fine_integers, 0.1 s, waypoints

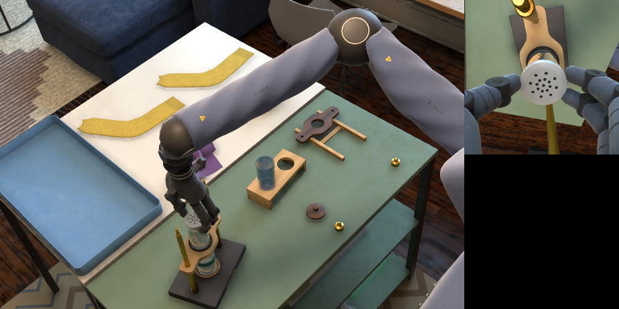R 724 260 268, 0 0 -100, -95 -32 0, 49, tips 0 -36 176, 15 36 178, -15 36 178. Camera -234 614 1576, 60 -31 -73, -56 -82 -11
72435,25991,26757,25534,-18273,44,4925,0,-3559,17608,1517,3633,17759,-1517,3598,17780

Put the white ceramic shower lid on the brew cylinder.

72428,25987,26409,25529,-18126,-43,3446,0,-2467,17326,1517,2705,17569,-1517,2576,17585
